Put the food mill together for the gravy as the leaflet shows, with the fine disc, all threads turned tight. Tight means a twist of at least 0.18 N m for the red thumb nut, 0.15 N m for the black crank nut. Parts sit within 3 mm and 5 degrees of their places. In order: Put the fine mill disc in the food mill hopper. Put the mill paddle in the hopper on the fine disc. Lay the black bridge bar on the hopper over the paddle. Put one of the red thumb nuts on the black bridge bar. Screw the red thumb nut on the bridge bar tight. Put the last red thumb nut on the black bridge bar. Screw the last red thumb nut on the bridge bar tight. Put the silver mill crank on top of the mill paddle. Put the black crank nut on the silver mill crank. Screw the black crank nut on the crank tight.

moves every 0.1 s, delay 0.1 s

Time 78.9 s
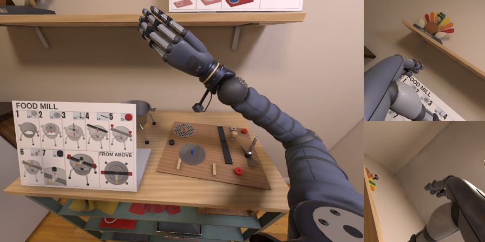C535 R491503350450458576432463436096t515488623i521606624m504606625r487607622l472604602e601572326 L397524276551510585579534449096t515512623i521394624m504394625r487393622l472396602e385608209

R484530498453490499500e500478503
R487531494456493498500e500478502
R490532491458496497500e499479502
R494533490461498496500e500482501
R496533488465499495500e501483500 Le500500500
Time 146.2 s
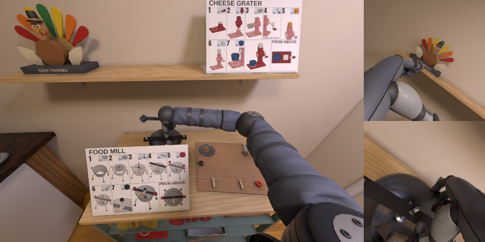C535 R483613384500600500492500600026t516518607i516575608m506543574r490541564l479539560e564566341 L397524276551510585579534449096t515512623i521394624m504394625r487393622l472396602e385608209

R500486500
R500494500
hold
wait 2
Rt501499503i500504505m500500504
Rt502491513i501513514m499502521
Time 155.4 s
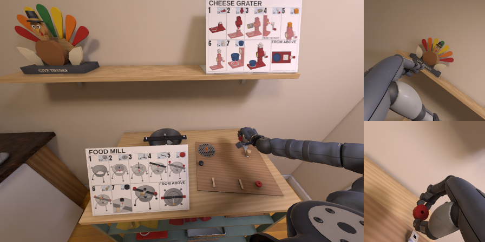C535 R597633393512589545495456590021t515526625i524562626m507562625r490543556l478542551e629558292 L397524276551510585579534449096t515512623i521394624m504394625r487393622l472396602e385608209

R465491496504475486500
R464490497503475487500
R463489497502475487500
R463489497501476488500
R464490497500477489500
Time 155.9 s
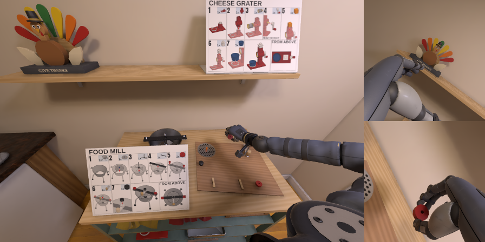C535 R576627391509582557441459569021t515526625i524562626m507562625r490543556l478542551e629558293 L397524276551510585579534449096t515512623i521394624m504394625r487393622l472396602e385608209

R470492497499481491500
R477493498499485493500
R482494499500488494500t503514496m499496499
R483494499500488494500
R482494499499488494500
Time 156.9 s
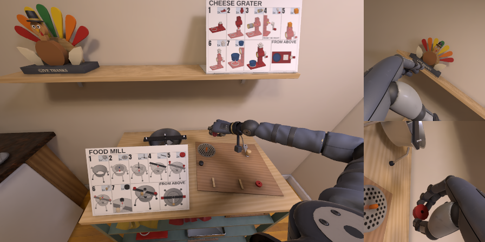C535 R552620390501583555406481529021t516526624i524563626m506562625r490543556l478542551e625561300 L397524276551510585579534449096t515512623i521394624m504394625r487393622l472396602e385608209

R466490498494477489500t501513497i499490497e481502529
R463489498492475488500
R464488499491475488500
R465490498490476489500
R467491498489476490500
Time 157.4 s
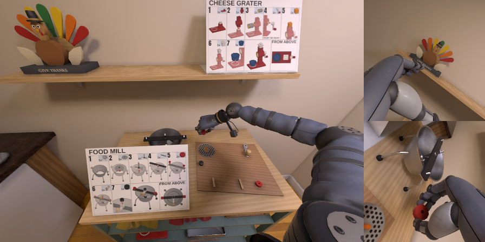C535 R533615388497590543401502488021t515526624i525563626m506562625r490543556l478542551e614562315 L397524276551510585579534449096t515512623i521394624m504394625r487393622l472396602e385608209

R469491499488476491500
R470491500487476491500
R470491500486477492500
R471492500486477493500
R474494500487476494500
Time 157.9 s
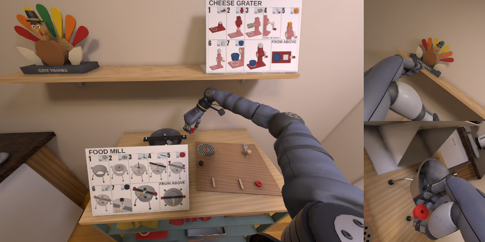C535 R518611387497598521415509448021t515526624i525563626m506562625r490543556l478542551e589562334 L397524276551510585579534449096t515512623i521394624m504394625r487393622l472396602e385608209

R477494499488476496500
R483496499490479497500
R488498500494483498500
R494500500497488499500
R499501500499493499500
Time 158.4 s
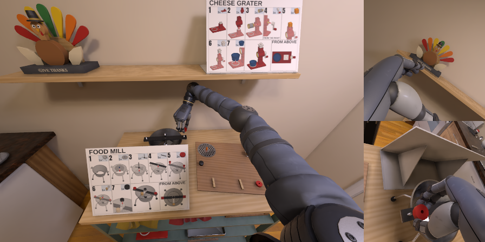C535 R507608386499600500445500417021t515526624i525563626m506562625r490543556l478542551e558561342 L397524276551510585579534449096t515512623i521394624m504394625r487393622l472396602e385608209

hold
hold
hold
hold
R500506498t501513497i497489497m500497499
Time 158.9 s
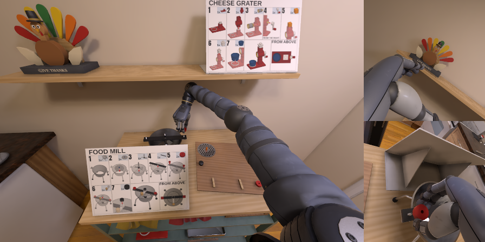C535 R507608386500600500448500414021t515526624i525563626m506562625r490543556l478542551e553561342 L397524276551510585579534449096t515512623i521394624m504394625r487393622l472396602e385608209

R501513496
R502517497e506504500
R501516499e501505500
R500513500e499504500
R499510500e498504500
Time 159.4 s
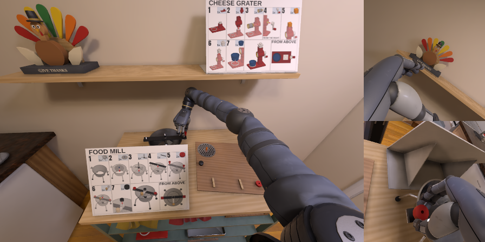C535 R507615385500600500448500414021t515526624i523562626m506562625r490543556l478542551e555563342 L397524276551510585579534449096t515512623i521394624m504394625r487393622l472396602e385608209

R500508500e499504500
hold
hold
hold
R502500501501524500500
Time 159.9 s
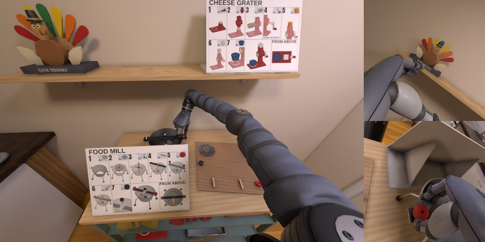C535 R507617385500600500448500414021t515526624i523563626m506562625r490543556l478542551e555564342 L397524276551510585579534449096t515512623i521394624m504394625r487393622l472396602e385608209

R503500501500547500500
R504500500500557501500e572502487
R503500500500557501500
R502500500500553501500
R501500499500548500500e538486485
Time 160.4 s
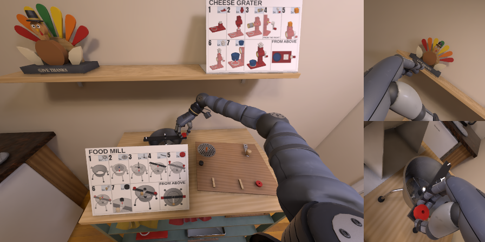C535 R507617385500600500402500482021t513527624i523563626m506563626r490543556l478542551e581565337 L397524276551510585579534448096t515512623i521394624m504394625r487393622l472396602e385608209

R501500499500543500500
R501500499500539501500t505512497i499489496m500495498
R501500499500537501500
R501500498500536500500e505485496
R500500498500536500500
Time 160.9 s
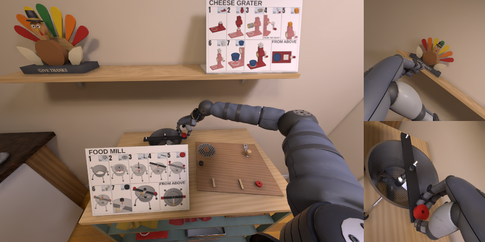C535 R507618385500600500413500549021t513527624i524563626m506563626r490543556l478542551e594559331 L397524276551510585579534449096t515512623i521394624m504394625r487393622l472396602e385608209

R500500498500536500500
R499500498500537499500e489495506
R499500498499543499500
R499500499500549500500t506512497
R498500499500554499500e462499516
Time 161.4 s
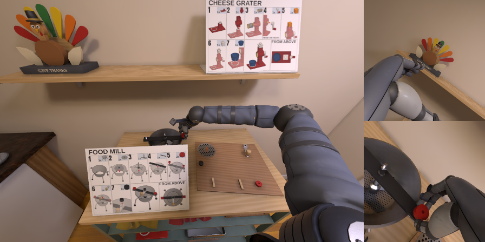C535 R507618385499600499474501596021t513526624i524562626m506563625r490543556l478542551e590555333 L397524276551510585579534449096t515512623i521394624m504394625r487393622l472396602e385608209

R498500499500557499500
R497500500500558499500e448502515
R497500500500558499500
R497500500500557499500e448505509
R497500500499557499500e447493504 Le500501500
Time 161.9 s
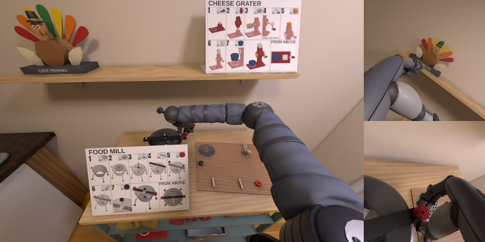C535 R507618386499600500570500571021t514526624i524562625m506563625r490543556l478542551e567557341 L397524276551510585579534449096t515512623i521394624m504394625r487393622l472396602e385608209

R497501501499558499500e445480500
R497500502500556499500t505511498i498491497m500497499e447481497
R497499502501539499500t502505499i499496499m500499499
R497500502500518500500t500499500i500501500m500500499
R499500501500506501500t500497500i500501500m500501500
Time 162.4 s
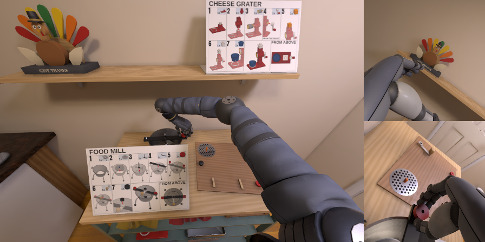C535 R507618386501600500600499492022t514527624i524564626m506564625r490543556l478542551e544551342 L397524276551510585579534449096t515512623i521394624m504394625r487393622l472396602e385608209

Rt500496500i500502500m500502500
R499499500500500500500t501495500i500503500m500503500
Ri500507499m500506499r500500503l500500502
Rt501499500i499506499m500506499r500499504l500499503
Ri499504500m500503500r500498507l501498506
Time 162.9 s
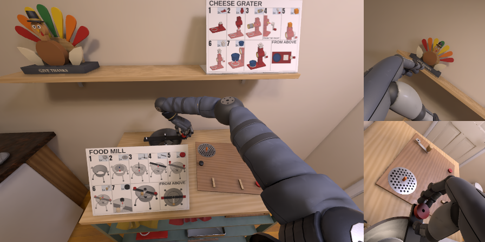C535 R507618386500600500599500490033t514521624i525569625m506569625r490542557l478541552e543552341 L397524276551510585579534449096t515512623i521394624m504394625r487393622l472396602e385608209

R501500500i499501500
R500500500500499500500r500500504l500500503
R500500500500482500500i500499500r500500502l500500502e511490500
R501500499500461500500r500500502l500500502
R502499498500450500500
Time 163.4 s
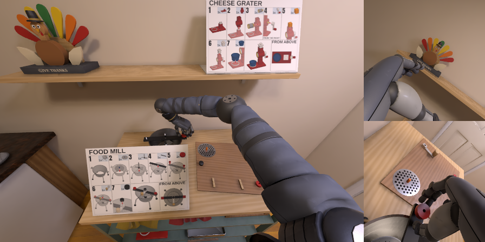C535 R507618386500600500600500509035t515522624i524572625m506571625r490541564l478540558e544550341 L397524276551510585579534449096t515512623i521394624m504394625r487393622l472396602e385608209

R502499499500448500500e538482498
R501499500500447500500r500500501
R500500500500447500500l500499501e543488494
R500500500500447500500
R500500500500447501500e545496490
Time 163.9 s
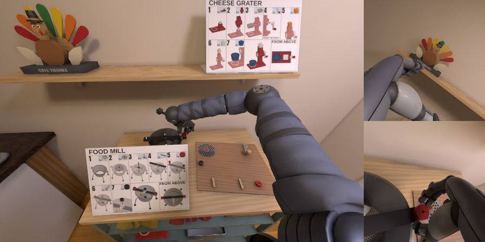C535 R507617386500600500548500588034t515522624i524571625m506571625r490541566l478539559e565542340 L397524276551510585579534449096t515512623i521394624m504394625r487393622l472396602e385608209

R501500499500448501500
R501499500500448501500
R501500500500453500500e532504488
R500500501500459500500e519497491
R499500501500463501500
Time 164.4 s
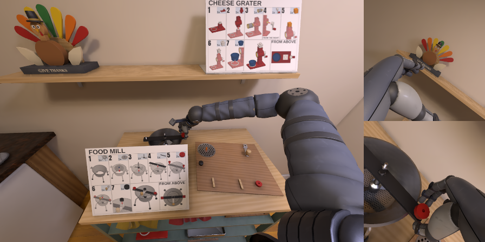C535 R507617385501600500458500591034t515522624i524571625m506571625r490541566l478539560e586542334 L397524276551510585579534449096t515512623i521394624m504394625r487393622l472396602e384608209

R499499501500466501500
R501500501500469500500
R501500501500470500500e506518500
R500500501500468500500e506531501
R500500500500465500500e501537503
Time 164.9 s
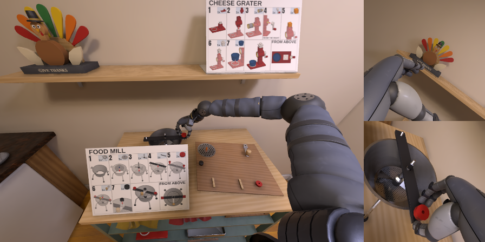C535 R507617386501600500414501551034t515522624i524571625m506571625r490541566l478539560e591545332 L397524276551510585579534449096t515512623i521394624m504394625r487393622l472396602e385608209

R500500500500464501500e494538505 Le500499500
R500500499500460501500
R500500499500454500500
R499500500501450500500
R499500500501448500500
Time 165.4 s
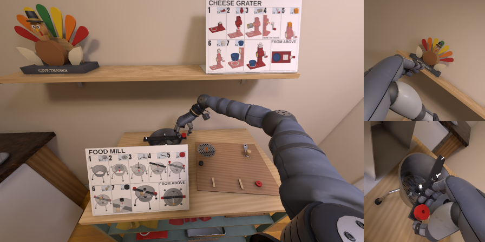C535 R507617385500600499403500478034t515522624i524571625m506571625r490541566l478539560e584562336 L397524276551510585579534449096t515512623i521394624m504394625r487393622l472396602e385608209

R499500500500446500500
R499500500500446499500e427496510
R499499499501456499500t500504500i500495500m500495500
R500497500501477499500
Rt500504500i500495500
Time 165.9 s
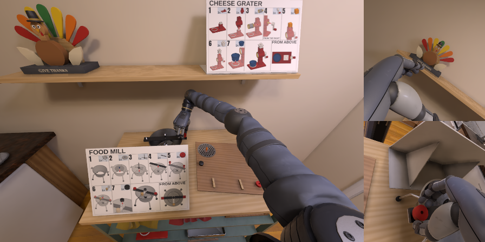C535 R507618385499600499451499413033t515522624i524570625m506570625r490541566l478539560e554563342 L397524276551510585579533449096t515512623i521394624m504394625r487393622l472396602e385608209

Rt500499500i500495500m500495500
Ri500495500
Ri500495500m500495500
Rt500503500i500499500m500499500
Rt501508499i499497499m500498499r500500499l501501498
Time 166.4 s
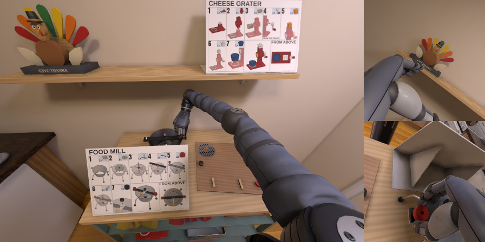C535 R507618385500600500456500410026t515523624i524563626m506564626r490541566l478539560e551563342 L397524276551510585579534449096t515512623i521394624m504394625r487393622l472396602e385608209

Rt501513498i499495498m500496498r500500497
Rt501512497i499494497m500494497l501501497
R500500500500510500500t501512497i499492497m500492497r500500497
R500501500500533500500t501507499i499494499m500494498r500500497l500500498e547499499
R500500501500550500500t501509498i499493499r500500497l500500498
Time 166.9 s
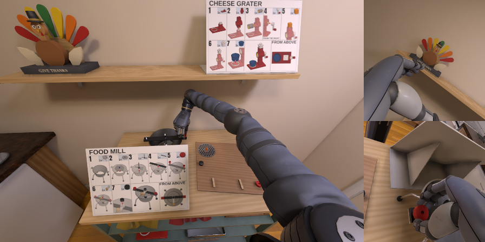C535 R507618385501600500446500416022t515526624i524563625m506563625r490541563l479540557e553563342 L397524276551510585579534449096t515512623i521394624m504394625r487393622l472396602e386608209

R501500501500556501500t500511497m500494498r500500497l500500498
R501500501500556501500t501513497r500500497l500501498e562496484
R501500500500553501500m500493497l500501498
R501500500500548500500i498492497r500501497l500501498e539485485
R501500500500542500500l500501498
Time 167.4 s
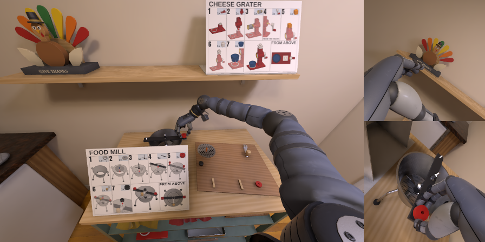C535 R507618386500600500400500499022t514526624i524563626m506564625r490541559l479541553e585562336 L397525276551510585579534449096t515512623i521394624m504394625r487393622l472396602e386609209

R501500500501537501500e516480492
R501500500501534501500t503512497r499501499l500501498
R501500500500533500500
R501500499500533499500
R501500499500533499500e496488501
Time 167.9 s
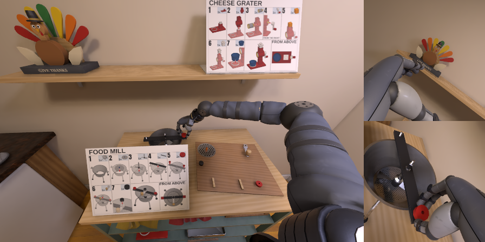C535 R507617386500600500421500561022t514527624i524563625m506564625r490542556l478542551e593551332 L397524276551510585579534449096t515512623i521394624m504394625r487393622l472396602e385608209

R501500499500534500500
R500500499500539499500
R500500499500544499500e478495510
R500500499500549499500
R500500499500553499500t504511497r500501499e459498515
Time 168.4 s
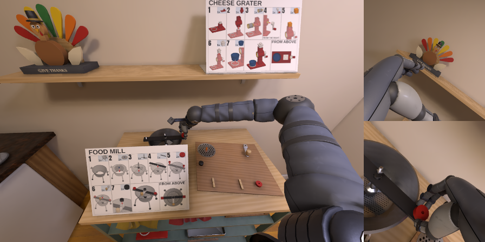C535 R507618386499600499481500598022t514527624i524563625m506564625r490542556l478542551e587548334 L397524276551510585579534449096t515512623i521394624m504394625r487393622l472396602e385608209

R500500499500556499500
R500500499500558499500e448502513
R499500499500558498500
R499500499499557498500
R499500499499557499500e452512504
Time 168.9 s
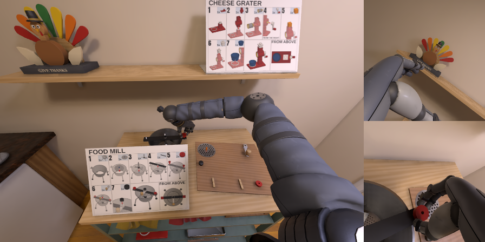C535 R507617386499600500568500573022t515526624i524562625m506563625r490543556l478542550e564549341 L397524276551510585579534449096t515512623i521394624m504394625r487393622l472396602e385608209

R499501499499557499500t502512498i499493498e451502500
R498500499500544499500t501506499i499497499m500497499e460495498
R498499499500522499500t501500500i500501500m500501500
R498500500499507500500t500498500i500501500m500501500
Rt500496500i500502500m500502500
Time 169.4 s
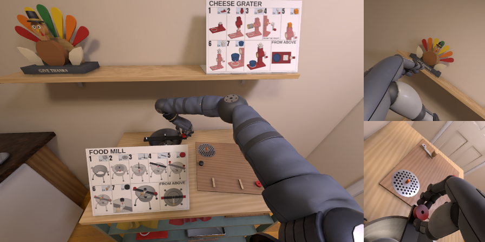C535 R508618386500600500600500499024t515526624i524564625m506565625r490543556l478542550e545550341 L397524276551510585579534449096t515512623i521394624m504394625r487393622l472396602e385608209

Rt500495500i500503500m500503500
Rt500497500
Rt501500500i500502500
Ri499502500
R501500500500485500500
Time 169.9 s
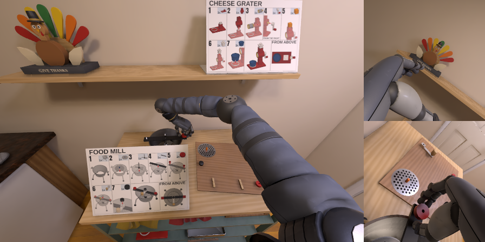C535 R507618386500600500600500499031t515522624i525568625m506569625r490543556l478542550e544551341 L397524276551510585579534449096t515512623i521394624m504394625r487393622l472396602e385608209

R501500500500462500500i500500499
R501499500501447500500m500501500r500500501e537481499
R501499499501443500500i500502500m500502500r500499502l500499501
R501499499500443500500r500498506l500499504e544486495
R500500500499443500500i500503501r500499504l501498507
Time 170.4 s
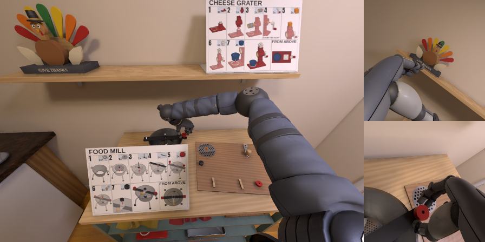C535 R507617386500600500571500571032t516523624i524569625m506570625r490542557l478542551e558544341 L397524276551510585579534449096t515512623i521394624m504394625r487393622l472396602e385608209

R500500500499443501500t499499500m500501500r500497505l501498506e548495490
R500500500500443501500i500501500r500498504l500500502
R501500499500447501500l500500502e544502486
R501500500500452501500r500500502
R500500501500456501500e522498490
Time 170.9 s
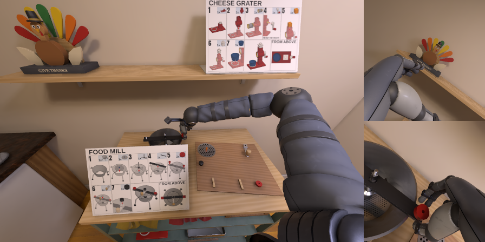C535 R507618385500600499476501597034t515522624i524571625m506571625r490539564l478540557e583542335 L397524276551510585579534449096t515512623i521394624m504394625r487393622l472396602e385608209

R500500501500462501500r500501501
R500499501500467500500r500501501l501500501
R500500501500469500500r500501501
R500499502501469501500l500499501e509522499
R500500501501468501500e507534501
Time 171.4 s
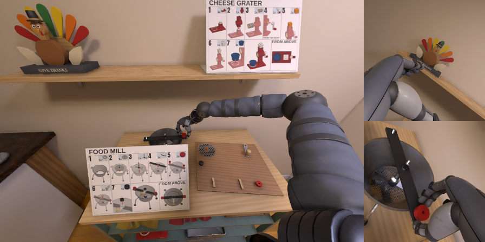C535 R507617385500600500421501561034t515522624i524571625m506571625r490540566l479540559e591543332 L397524276551510585579534449096t515512623i521394624m504394625r487393622l472396602e385608209

R501501500500467500500e502534502
R501501500500467500500
R500500500500462500500l501500500
R499500499500456500500
R499500499500451500500
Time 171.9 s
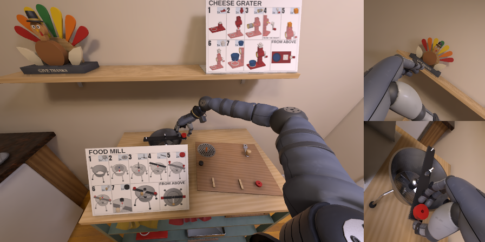C535 R507618386500600500400500500034t515522624i524571625m506571625r490540566l479539560e589558334 L397524276551510585579534449096t515512623i521394624m504394625r487393622l472396602e385608209

R500501500501446500500e448507517
R500501500501443500500
R499499500501442499500
R499499499500453499500t500504500i500495500m500495500
R499499499500475499500
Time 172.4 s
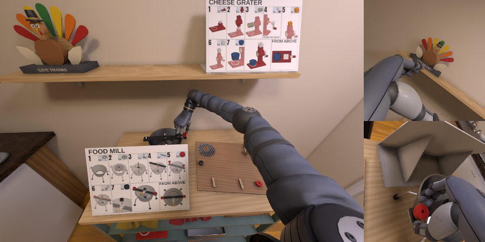C535 R507617385499600500446499416034t515522624i524571625m506571625r490540566l479539560e560562341 L397524276551510585579534449096t515512623i521394624m504394625r487393622l472396602e384607209

Ri500495500m500495500
Rt500499500i500495500m500495500
Ri500495500m500495500
Ri500495500m500495500
Rt501500500i500499500m500499500
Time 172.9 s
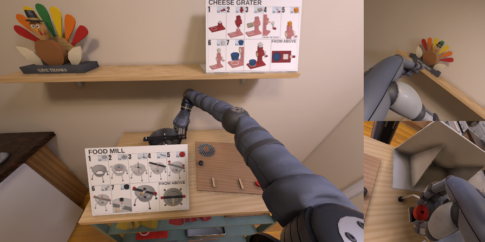C535 R507617385499600500457500410026t515523624i524564626m506564626r490540566l479539560e550562342 L397524276551510585579534449096t515512623i521394624m504394625r487393622l472396602e384607209

Rt501506499i499498499m500498498l500500499
R501500501t501511498i499496498m500496497r500500497l500500498
Rt501514497i499494498m499494497l501500497
R501500501500511500500t501512498r500500497e515497500
R500500501500533500500i499493498m499493498r500500497l501501497
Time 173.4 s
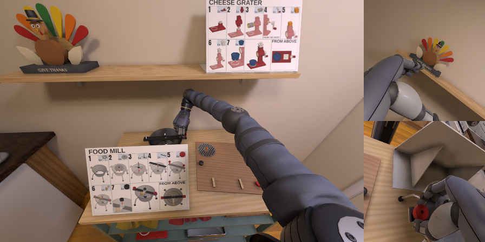C535 R507617385500600500455500410022t515525624i524563625m506563625r490540563l479539557e551562342 L397524276551510585579534449096t515512623i521394624m504394625r487393622l472396602e385607209

R501500500500550500500r500500497
R501500500500557501500m500494498l500500498e571496488
R501500500500556501500r500500497l500500498
R501500500500552501500
R500500500500548501500r500501497l500501498e538487486
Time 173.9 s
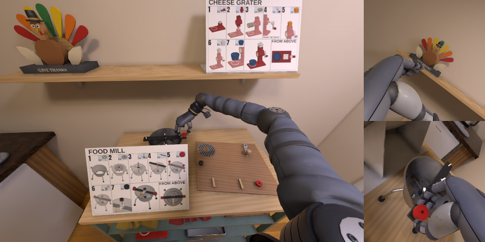C535 R507617385501600500402501480022t514526624i524563625m506563625r490540559l479540554e580560338 L397524276551510585579534449096t515512623i521394624m504394625r487393622l472396602e384607209

R500500500500542501500e524480489
R501499499500537501500
R500500499500534500500r500501499l500501499
R500500499500533500500
R500500499500533500500
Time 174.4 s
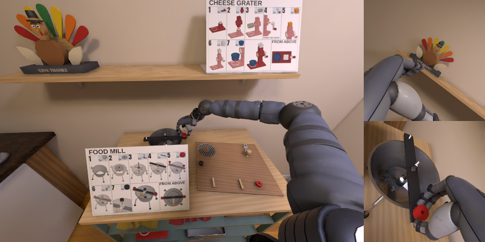C535 R507618385500600500414500551022t514525624i524563625m506563625r490541557l478541552e593552332 L397524276551510585579534449096t515512623i521394624m504394625r487393622l472396602e385608209

R500500499500533500500r499501499l500501499e498497501
R500500499500534500500
R500500499500539500500
R500500499500544499500
R500500499500549499500e469496513
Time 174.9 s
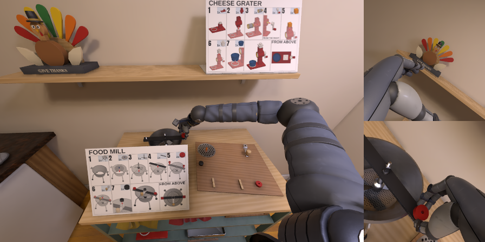C535 R507618385499600500463500593022t514526624i524563625m506563625r490542556l478542551e590549333 L397524276551510585579534449096t515512623i521394624m504394625r487393622l472396602e385608209

R500500499500554499500
R499500499500557499500
R499500499499557499500e450503513
R499500499499557499500
R499500499500558499500t504511497r500501500e449508507
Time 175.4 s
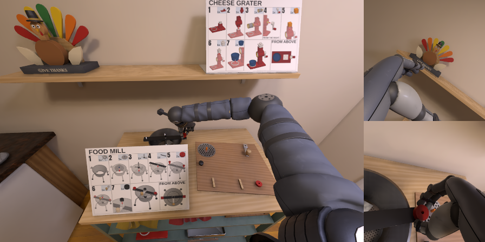C535 R507618386499600500559501581022t514525624i524562625m506563625r490542556l478542551e570549340 L397524276551510585579534449096t515512623i521394624m504394625r487393622l472396602e385608209

R499500499499558499500e450508504
R499501499499557499500e451500500
R499500499499543499500t501505499i499497499m500497499e462495498
R498499500499522499500t499500500i500501500m500501500r500499500
R498500500499507500500t499498500i500502500m500502500
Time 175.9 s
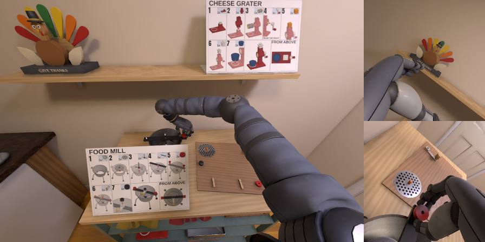C535 R508618386500600501600500503023t514525624i524563625m506563625r490543556l478542551e547551342 L397524276551510585579534449096t515512623i521394624m504394625r487393622l472396602e385608209

R499500499t500497500i500502500m500502500
Rt500496500i500503500m500503500
Rt501497500i500506500m500506500r500499502l500499502
Rt501499500r500499504l500499503
Ri500504500l500499504
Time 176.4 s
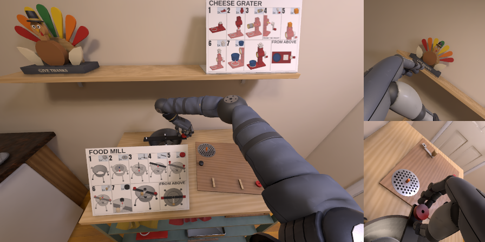C535 R507618385500600500600500500032t514521624i524569625m506569625r490541557l478542552e545551341 L397524276551510585579534449096t515512623i521394624m504394625r487393622l472396602e385608209

R501500500500495500500r500499506l501498505
R501500500500474500500l501498504e516488500
R501500500500454500500r500500504l501499502
R501499500500445500500t501501501r500500502l500500502
R500499500500443501500r500500502e543484496
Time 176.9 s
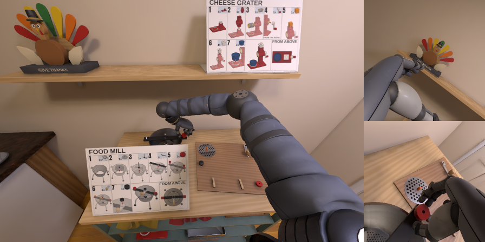C535 R507618385500600500593500536035t514521624i524571625m506571625r490540564l478539557e552546341 L397524276551510585579533449096t515512623i521394624m504394625r487393622l472396602e385608209

R500499500500443501500
R500500499500443500500l501500501e548492491
R500500499500443500500
R500500500500444501500e548501486
R501499500500449501500
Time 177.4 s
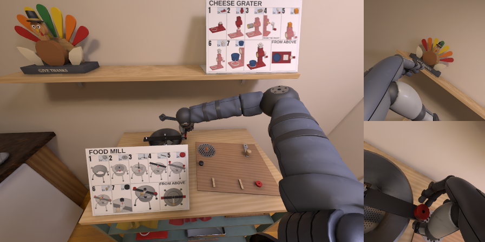C535 R507618385501600499503501600034t515522625i524571625m506571625r490540566l479539559e576542338 L397524276551510585579534449096t515512623i521394624m504394625r487393622l472396602e385608209

R501500500500454501500e529499488
R500500501500459501500
R499499502500465501500
R500500502500468500500
R500500501501469500500
